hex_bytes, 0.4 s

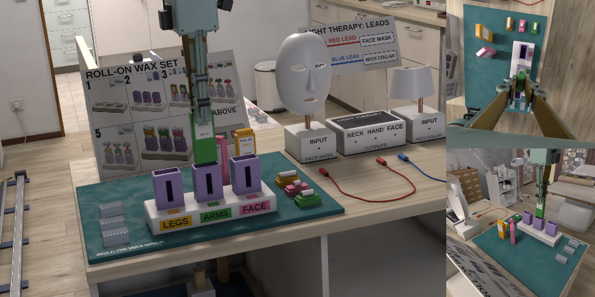R -76 360 1267, 0 100 1, 26 1 -96, 21. Camera 609, -3 33 94, 100 8 0

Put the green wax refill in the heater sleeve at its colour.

8007F98F58008007FFEFE
